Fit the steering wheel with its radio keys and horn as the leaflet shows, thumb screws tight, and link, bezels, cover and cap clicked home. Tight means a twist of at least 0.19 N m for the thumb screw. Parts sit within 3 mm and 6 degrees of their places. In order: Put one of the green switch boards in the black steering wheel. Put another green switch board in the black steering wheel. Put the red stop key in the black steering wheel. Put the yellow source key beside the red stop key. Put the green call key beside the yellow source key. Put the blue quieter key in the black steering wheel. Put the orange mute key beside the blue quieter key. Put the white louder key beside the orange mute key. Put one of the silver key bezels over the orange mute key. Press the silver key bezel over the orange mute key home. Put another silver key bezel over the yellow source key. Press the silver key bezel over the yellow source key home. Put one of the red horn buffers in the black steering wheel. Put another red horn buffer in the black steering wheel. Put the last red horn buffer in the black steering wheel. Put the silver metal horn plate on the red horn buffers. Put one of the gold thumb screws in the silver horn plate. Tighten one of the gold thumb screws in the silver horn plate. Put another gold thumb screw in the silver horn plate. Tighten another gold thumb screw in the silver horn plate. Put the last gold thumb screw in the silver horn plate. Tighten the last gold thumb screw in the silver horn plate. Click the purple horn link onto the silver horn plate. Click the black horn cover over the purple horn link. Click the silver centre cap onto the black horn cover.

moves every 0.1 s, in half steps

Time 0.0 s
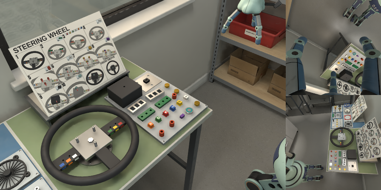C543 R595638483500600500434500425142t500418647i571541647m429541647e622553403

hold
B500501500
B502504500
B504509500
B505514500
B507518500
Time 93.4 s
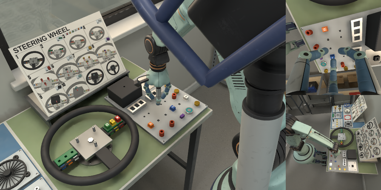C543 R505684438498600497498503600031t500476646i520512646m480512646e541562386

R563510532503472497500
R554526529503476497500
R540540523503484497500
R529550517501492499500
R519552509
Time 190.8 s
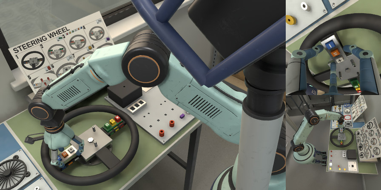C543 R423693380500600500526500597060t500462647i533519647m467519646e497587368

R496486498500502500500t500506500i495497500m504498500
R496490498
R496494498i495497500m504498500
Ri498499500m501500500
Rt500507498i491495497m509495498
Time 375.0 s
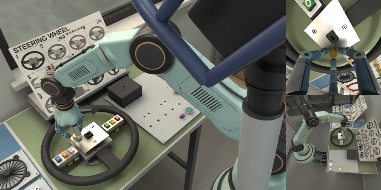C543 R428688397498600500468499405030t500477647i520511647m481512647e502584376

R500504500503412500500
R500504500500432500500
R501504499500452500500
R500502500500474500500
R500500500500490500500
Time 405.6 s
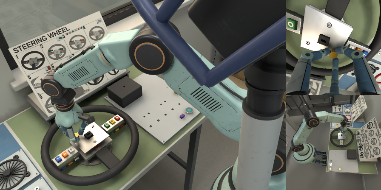C543 R428688397499600500420499439023t500481646i519503645m487515646e502584376

R500480500
R506474503t500495500i504503500m495502500
R521478513500504500500t500493501i506507501m492501501
R537486528500506500500t500493500i506509501m491500501
R556494543500508500500t500496500i503507501m493498501
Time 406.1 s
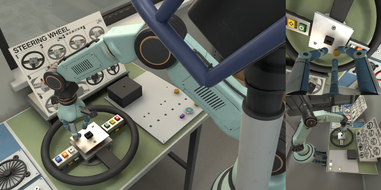C543 R432683400499600500419499441034t500475646i523509646m480516646e506580376

R569498553500510500500t500498500
R574500556500512500500i500502500
R573500555501512499500
R573500555500512497500t500499500i500501500m499500500
R574500556500512497500
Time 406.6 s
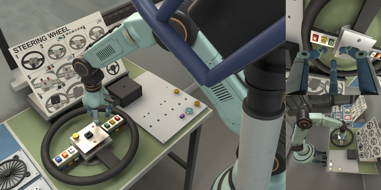C543 R451683415499600500413499450039t500473646i524513646m477514647e517573381

R576500555500510500500
R573500552500510500500
R574500554501512499500
R573500555501512499500
R573498555501510499500
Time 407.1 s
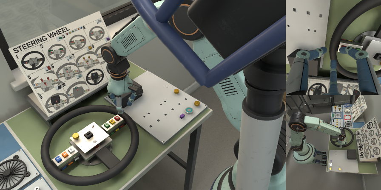C543 R472683430498600500409499459039t500472646i524513646m476514647e526569385

R573500552500510497500
R573500555500512497500
R574500556500512500500
R572498554500512500500
R573498552501510499500
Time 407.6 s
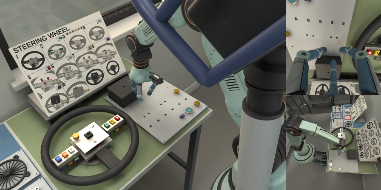C543 R490683443499600500405499468039t500472646i524513646m476514647e534567390

R573500552500510497500
R573502555500512497500
R572502556501512499500
R573500558501510499500
R572500554501510499500
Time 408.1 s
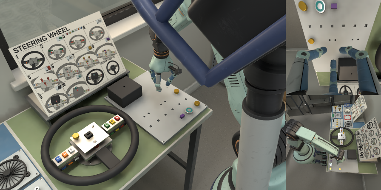C543 R511683460499600500402499479039t500472646i524513646m476514647e541568396

R572504551501512499500
R561522545501510499500
R548540537500506500500
R532554525
R519558515
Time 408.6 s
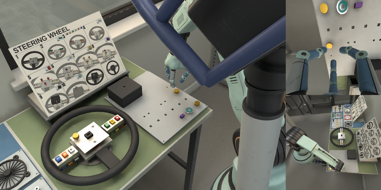C543 R526691470499600499401499486039t500472646i524513646m476514647e544573406

R511554509501500499500
R508542506
R507530504
R506518503
hold
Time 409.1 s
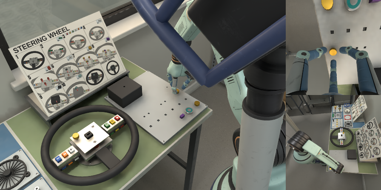C543 R528701472500600500401500486039t500472646i524513646m476514647e544578411

hold
hold
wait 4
R499504501
R497508503
R497510506
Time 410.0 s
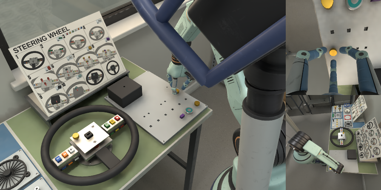C543 R528702472500600500401500486039t500472646i524513646m476514647e543579412

R498510504
R500512500
R501510499
R501506499
R500504500
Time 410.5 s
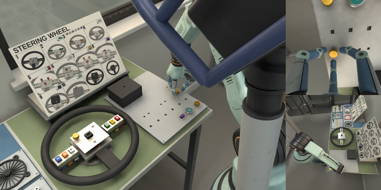C543 R528704473500600500401500486039t500472646i524513646m476514647e543580413

hold
R500502500
hold
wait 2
Rt500504500i496498500m504497500
hold
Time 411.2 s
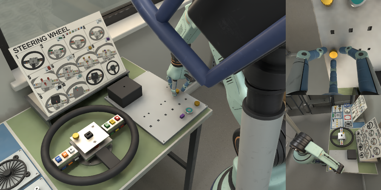C543 R528705473500600500401500486036t500474646i522513646m477513647e543581413

Rt500504500m504497500
Rt500504500i496498500m504497500
Rt500504500m504498500
Rt500504500i496498500m505498500
Rt500504500i496498500m505498500
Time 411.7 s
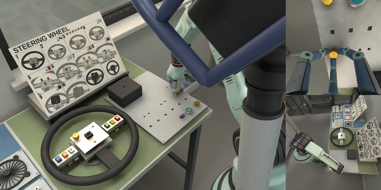C543 R528705473500600500401500486023t500480646i517510646m483510647e543581413

Rt500504500m505497500
Rt500504500i501500500m500500499
Rt500501499i497499499m503498498
Rt500504498i493496497m508496496
Rt500507496i488493494m512493494
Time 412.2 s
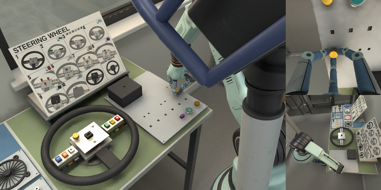C543 R528705473500600500401500486020t500482646i516509646m485509646e543581413

Rm512493494
hold
Rt500507497m511494495
Ri489495495
hold
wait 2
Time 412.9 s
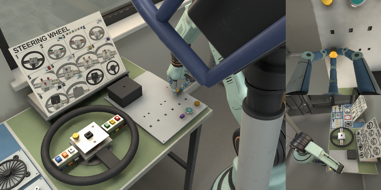C543 R528705473500600500401500486019t500482646i516509646m485508646e543581413

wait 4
R500496500
R500492500
R500486500
R500480500
R499472499
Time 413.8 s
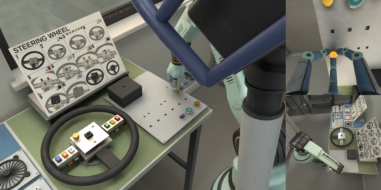C543 R528702473500600500401500486019t500482646i516509646m485508646e543579412

R499464499
R496456498
R493450496
R492442494
R489440491
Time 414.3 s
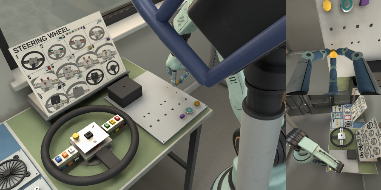C543 R527690472500600500401500486019t500482646i516509646m485508646e545573406

R482448487500492500500
R475462482500482500500
R466480475499474499500
R459494470499470499500
R459500470500468500500
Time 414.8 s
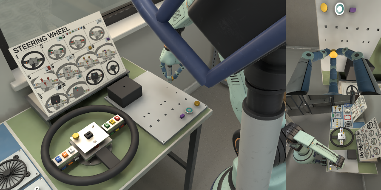C543 R520681467500600500404501471019t500482646i516509646m485508646e543569399

R460500472499466501500
R459500470499466501500
R459500470500466500500
R459500470500466500500
R457498469499466501500
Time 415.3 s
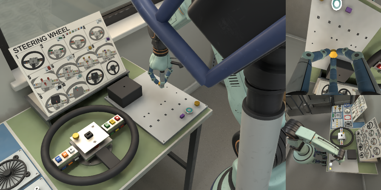C543 R509681459500600500418501443019t500482646i516509646m485508646e540568395

R456498470499468501500m511495495
R456500470500468500500
R456500470500466500500
R457500469500466500500
R459500470499468501500
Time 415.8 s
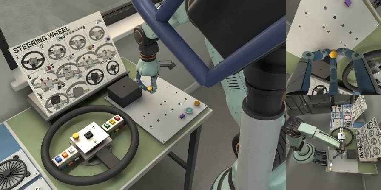C543 R496681450500600500442500418019t500482646i516509646m485508646e536567392

R459502470499468501500
R457502469500466500500
R459500470501466501500
R457498469500466503500
R459498470499468501500
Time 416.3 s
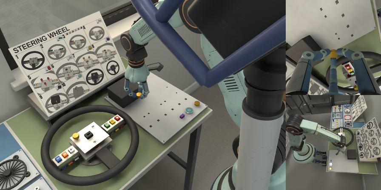C543 R486681442500600500467500405019t500482646i516509646m485508646e532568389

R457500472500468500500
R457500472500468500500
R457500469500468500500
R459500467500466500500
R459500467500466500500
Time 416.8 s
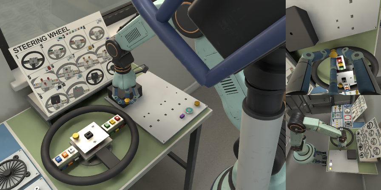C543 R473681433500600500501500400019t500482646i516509646m485508646e527569386

R460500469499468501500
R459500470499468501500
R457498472500466500500
R457500472500466500500
R457500469500466500500
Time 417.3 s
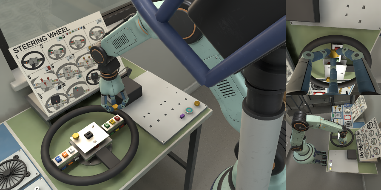C543 R462681425500600500532500405019t500482646i516509646m485508646e522571384

R459500470499468501500
R459500470500468503500
R460500472500468500500
R460500472500468500500
R463500472500470500500
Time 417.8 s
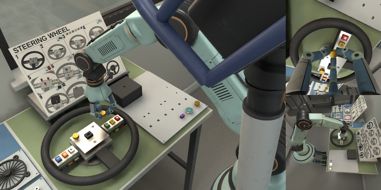C543 R451681417500600500559500420019t500482646i516509646m485509646e516574382

R467500476500474500500
R472502479499478501500
R475502482500480503500
R479506487501484501500
R486514491500490500500
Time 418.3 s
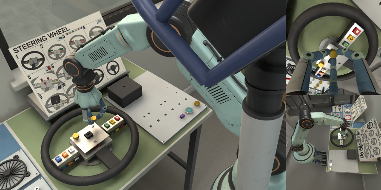C543 R443682412500600500575500433019t500482646i516509646m485509646e512576380

R492520494
R494520497
R499514499
R500508500
R500504500
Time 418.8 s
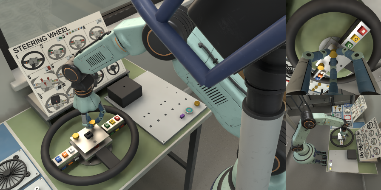C543 R442686411500600500576500435019t500482646i516509646m485509646e510578381

hold
hold
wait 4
R500500497
R500502497
hold
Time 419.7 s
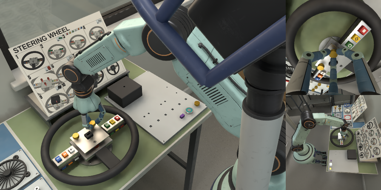C543 R442687410500600500576500435019t500482646i516509646m485509646e510579380

R500502500
hold
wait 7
R499502499
hold
R500504500
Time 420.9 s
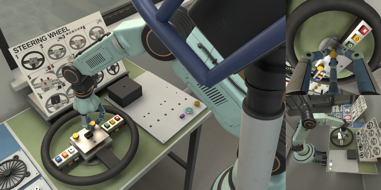C543 R442687410500600500576500435019t500482646i516509646m486509646e509579380

hold
R500502500t500506498i489496495m509496496
hold
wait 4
R500500500500518500500
R500502500500540500500
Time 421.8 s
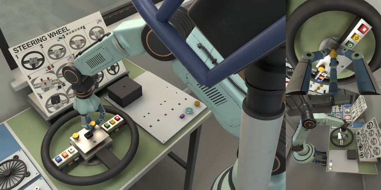C543 R442687410500600500569500428019t500482646i516509646m486509646e509579381

R501502499500564500500
R501500499500580500500
R500500500500588500500t501507497i489495495m510495496
R500500500499588499500i488495494m510495495
R501500499497588500500
